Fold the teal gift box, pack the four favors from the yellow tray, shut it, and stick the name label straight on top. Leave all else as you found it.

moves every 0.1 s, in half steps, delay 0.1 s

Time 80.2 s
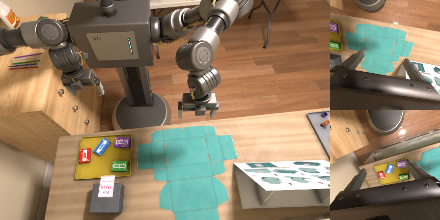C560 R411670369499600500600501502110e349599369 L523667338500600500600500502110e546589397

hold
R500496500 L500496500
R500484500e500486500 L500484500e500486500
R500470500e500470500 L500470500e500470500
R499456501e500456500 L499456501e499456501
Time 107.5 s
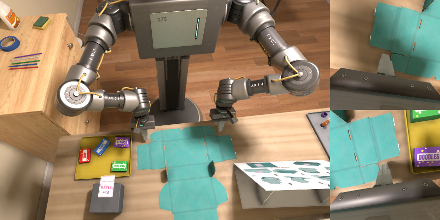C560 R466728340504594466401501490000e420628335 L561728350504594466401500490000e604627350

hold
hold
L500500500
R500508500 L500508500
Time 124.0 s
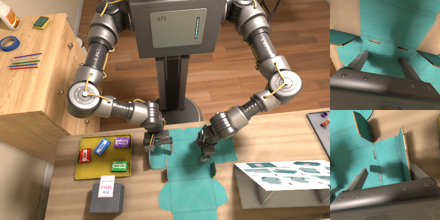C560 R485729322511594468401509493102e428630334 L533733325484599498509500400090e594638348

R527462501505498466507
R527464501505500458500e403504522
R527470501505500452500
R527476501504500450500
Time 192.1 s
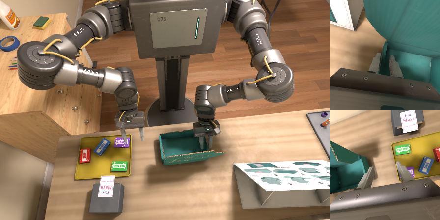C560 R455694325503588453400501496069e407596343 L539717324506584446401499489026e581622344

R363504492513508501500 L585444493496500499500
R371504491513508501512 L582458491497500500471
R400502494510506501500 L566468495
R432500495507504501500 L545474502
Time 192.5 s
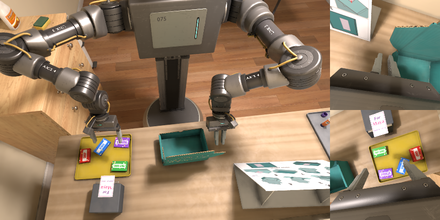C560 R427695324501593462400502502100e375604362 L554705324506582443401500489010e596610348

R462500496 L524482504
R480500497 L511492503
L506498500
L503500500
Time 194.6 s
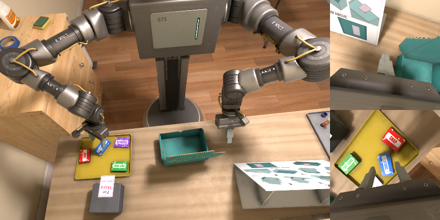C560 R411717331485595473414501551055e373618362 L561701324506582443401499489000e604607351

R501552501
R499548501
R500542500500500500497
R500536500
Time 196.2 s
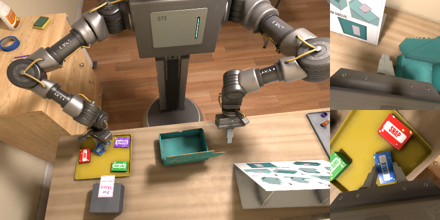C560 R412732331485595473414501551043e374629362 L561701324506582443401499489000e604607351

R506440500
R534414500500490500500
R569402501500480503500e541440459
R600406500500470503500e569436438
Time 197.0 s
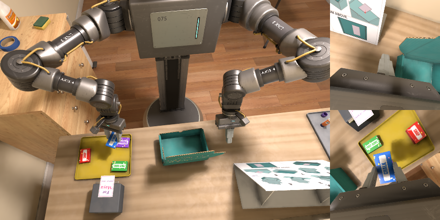C560 R437704331492595469404501527043e390609349 L561701324506582443401500489000e604607351

R643506506500456500500e622508446
R644522504500460500500e627524453
R646526503501464499500e630522465
R641526504501478499500e631522475
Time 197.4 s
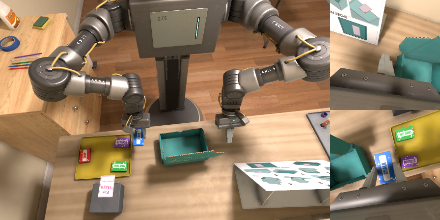C560 R466704332501595468400500498043e416608337 L561701324506582443401500489000e604607351

R636522504
R614526495
R589532481
R552534473499500499500
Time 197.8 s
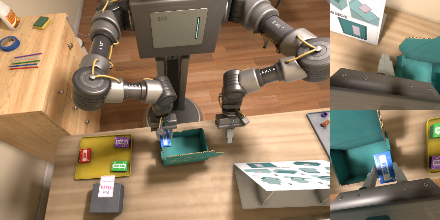C560 R494709332504595470401500488043e443613333 L561701324506582443401499489000e604607351

R525532471
R508520477
R501510487
hold
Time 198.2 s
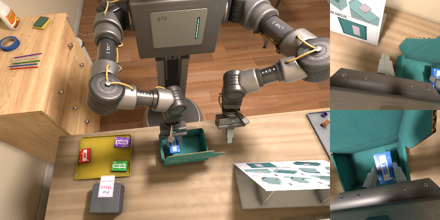C560 R502716326504595469401501488043e449619333 L561701324506582443401500489000e604607351

R500500500
hold
hold
hold
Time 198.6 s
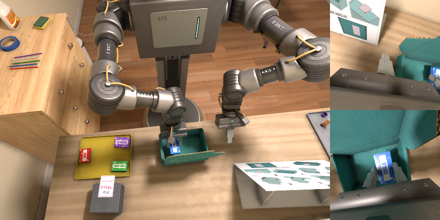C560 R502716326505595469401501488043e449620333 L561701324506582443401499489000e604607351

R499520499
R497540497
R499552496
R499552493
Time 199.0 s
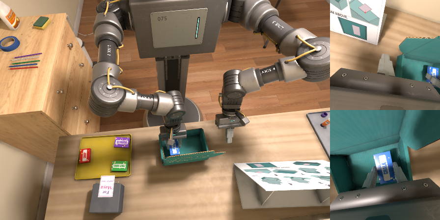C560 R501721325504595469401501488043e449623333 L561701324506582443401499489000e604607351

R497544494
R497534497
R499524499e506514503
R500520500500500500514
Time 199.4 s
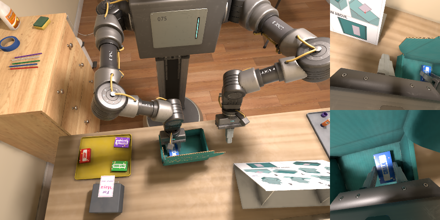C560 R501730324504595469401501488043e449630334 L561701324506582443401499489000e604607351

R500512500500500500511
hold
hold
R500500500
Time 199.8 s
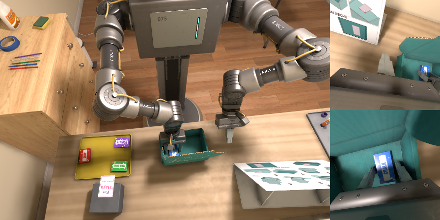C560 R501732324504595469401501488054e449632334 L561701324506582443401499489000e604607351

hold
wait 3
R501472501
R500440506
R493406518
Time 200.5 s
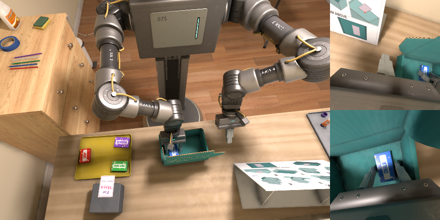C560 R501729324505595469401501488054e449630334 L561701324506582443401499489000e604607351

R478392534
R440406536e450420499
R401434532e411436502
R376462513501496501500e378462510
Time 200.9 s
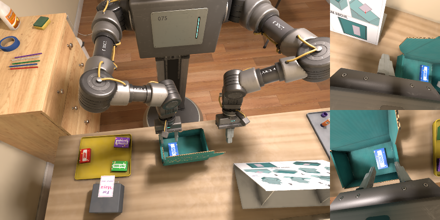C560 R493709331505595469401501488054e444615333 L561701324506582443401499489000e604607351

R370484493501490501500e352486520
R392502476501468501500e348508530
R423510467500446500500e355520540
R440516461500434500500
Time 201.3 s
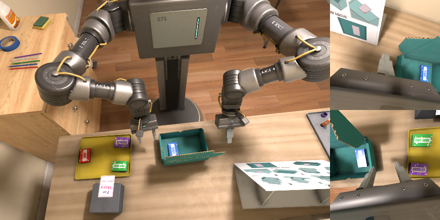C560 R470706329509595470404501472054e416611337 L560701324506582443401500489000e604607351

R444518454500432500504
R443518453500430500500
R440518453500430500500
R437518458500430500500
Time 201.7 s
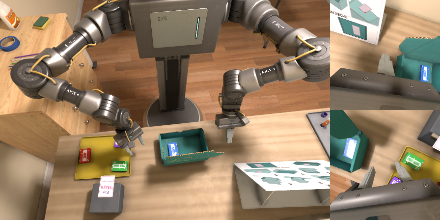C560 R458710319522595478428501431058e392617347 L561701324506582443401499489000e604607351

R437520461499432499500
R439520460499432499500e480500514
R439520460500432500500e497494500
R447516465500440500503e507496493
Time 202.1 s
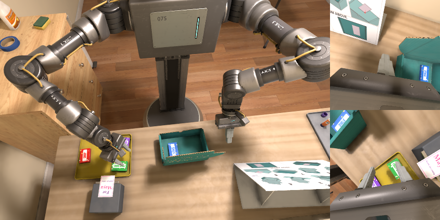C560 R445714311530595491469501405058e383618353 L561701324506582443401499489000e604607351

R459514474500454500500e513500490
R474510483499472501500e510496490
R489506492499486501496e510498493
R496502499
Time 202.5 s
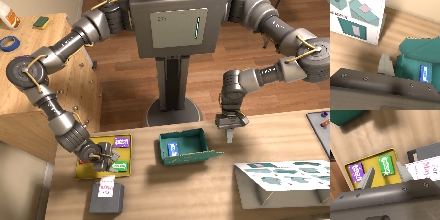C560 R437717306531595500497501400061e386618351 L561701324506582443401499489000e604607351

hold
R500500500500502500506
R500500500500500500514
R500500500500500500500
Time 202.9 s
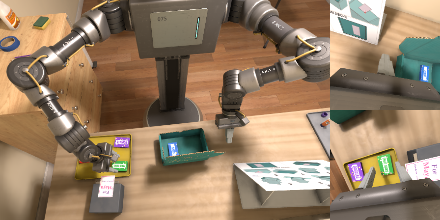C560 R437717305531595500498501400056e386618351 L561701324506582443401499489000e604607351

hold
hold
R501500501500500500486
hold
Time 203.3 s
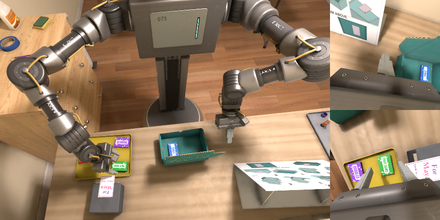C560 R437717305531595500498501400071e386618351 L561701324506582443401499489000e604607351

hold
hold
hold
R496524501
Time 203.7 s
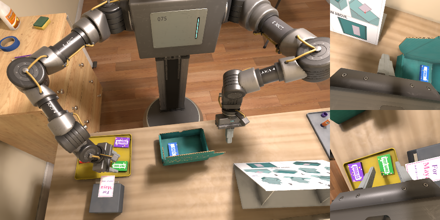C560 R437717306531595500498501400057e386618351 L561701324506582443401499489000e604607351

R493546501
R496554501
R497548500500498500503
R499542501
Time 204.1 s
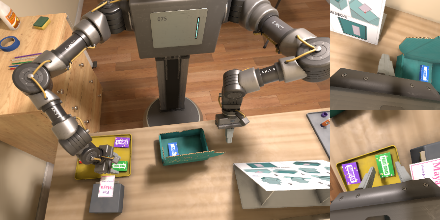C560 R436726306531595500498501400057e387622350 L561701324506582443401500489000e604607351

R501532501
R501520501500500500496
hold
hold
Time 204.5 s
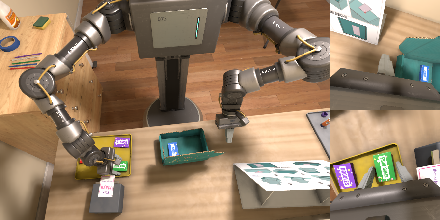C560 R436732306531595501499501400059e389627349 L561701324506582443401499489000e604607351

R500498503500502500482
hold
R500500500
hold
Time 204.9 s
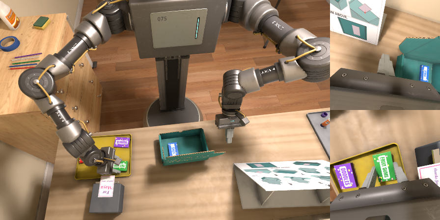C560 R436732306531595501498501400045e389627349 L561701324506582443401499489000e604607351

R500500500500498500491
hold
hold
R500470500
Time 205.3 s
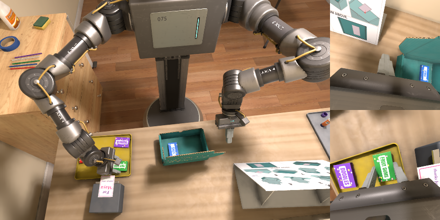C560 R436732306531595501499501400045e389627349 L561701324506582443401499489000e604607351

R501438501500504500500
R513402510499516499500
R529380522500528500500
R547368532500540500500e472428526
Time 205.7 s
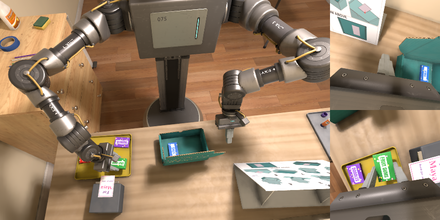C560 R438717307532595498491500400045e385621351 L561701324506582443401499489000e604607351

R558378538501550501500e486432517
R563410536501560501500e501452504
R563444536501566499500e521470490
R561474538501570499500
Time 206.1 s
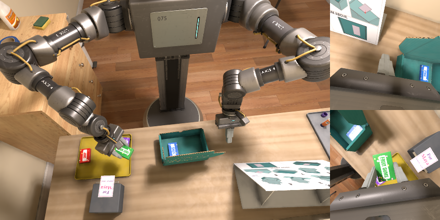C560 R449696315528595486455500411045e382608355 L561701324506582443401499489000e604607351

R560488542500572500500
R560504545500570500500
R561516546500570500500
R563540547500570500500
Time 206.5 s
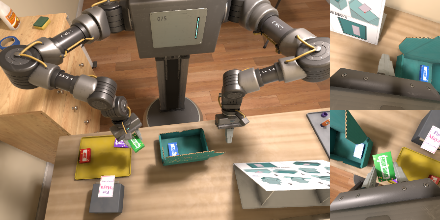C560 R462694323518595474418501443045e392605349 L561701324506582443401500489000e604607351

R568558545500568500500e648514438
R587560537501556499500
R608546527500538500500
R628528521500518500500
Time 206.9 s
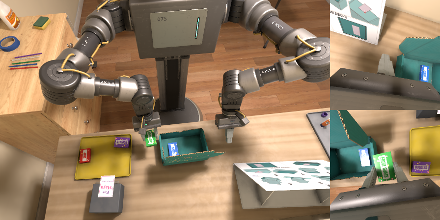C560 R478705331506595469402501483045e420608336 L561701324506582443401500489000e604607351

R642514515500506500500
R646508511
R640510508e636510518
R620518500
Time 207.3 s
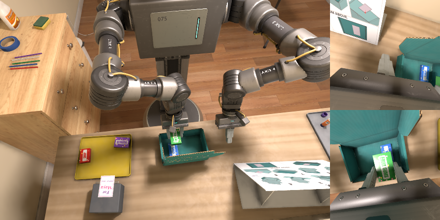C560 R507708334504595469401500488045e453612334 L561701324506582443401499489000e604607351

R592526486
R555530475
R527530470
R507522476
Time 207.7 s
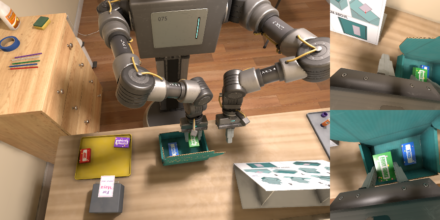C560 R524714331504595469401500488045e471617338 L561701324506582443401499489000e604607351

R500512486
hold
hold
hold
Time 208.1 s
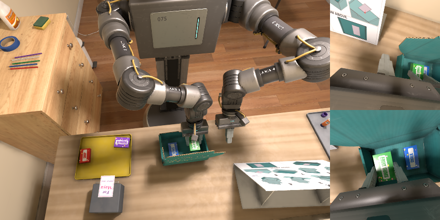C560 R524716328505595469401501488045e471620338 L561701324506582443401499489000e604607351

hold
hold
hold
R499518499
R500538497
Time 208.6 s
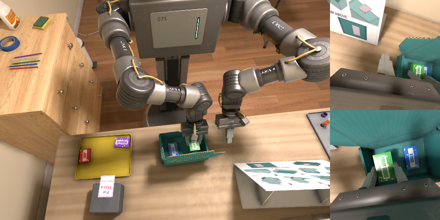C560 R524716328505595469401501487045e471620338 L561701324506582443401499489000e604607351

R501552496
R503552494
R500544497
R497532500
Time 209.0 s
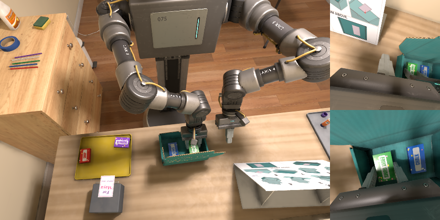C560 R525727327504595469401501488045e472627338 L561701324506582443401499489000e604607351

R499526501
R499522501500500500514
R499514501500500500511
hold
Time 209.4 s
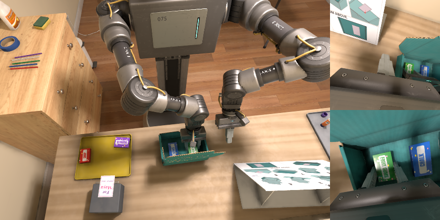C560 R524732327504595469401501488045e472632339 L561701324506582443401499489000e604607351

hold
hold
hold
R499470501
R497436506
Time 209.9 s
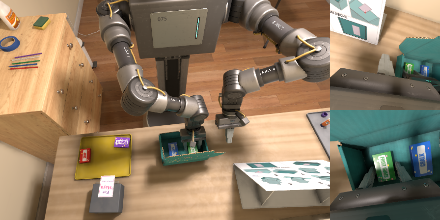C560 R524732328505595469401501487056e472632339 L561701324506582443401499489000e604607351

R489404520e490422490
R475394537
R437410536
R394440525e422426485
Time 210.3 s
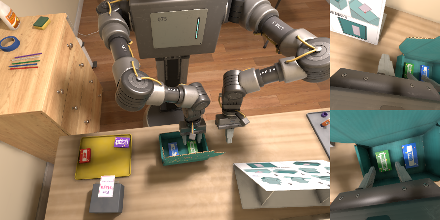C560 R522715331505595469401501487056e469618337 L561701324506582443401499489000e604607351

R364468507e392438484
R356484493e373458487
R353492487e351490492
R356494487501498501505e339506502
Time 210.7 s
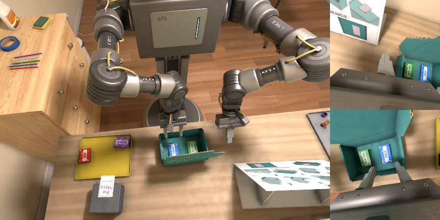C560 R497706334505595469401501487056e449607334 L561701324506582443401499489000e604607351

R364502490501482501500e326514517
R373508487500462500506e317520539
R375514484500446500500
R374514480500436500504
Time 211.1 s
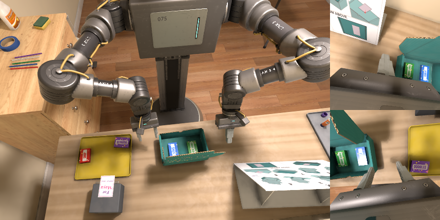C560 R469706331509595470403501475062e414609338 L561701324506582443401499489000e604607351

R377518480500432500500
R375520482500428500504
R374520480500428500500e389518602
R371520477499428499504e420508587
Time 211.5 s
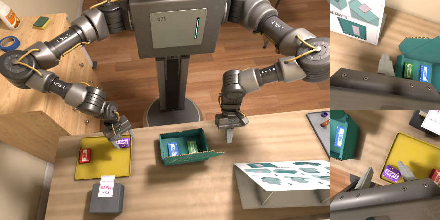C560 R443710327521595478425501433070e377616359 L560701324506582443401500489000e604607351

R370520476499428499500e443500567
R368518475499428501504e467506543
R371516477499428501500e482512521
R377518486500432500500e497516506
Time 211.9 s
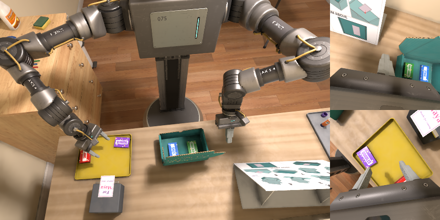C560 R416714323530595491467501405078e364617373 L561701324506582443401499489000e604607351

R401512490500444500500
R432508492499460501500
R463504495499476501500
R483504497500490503505
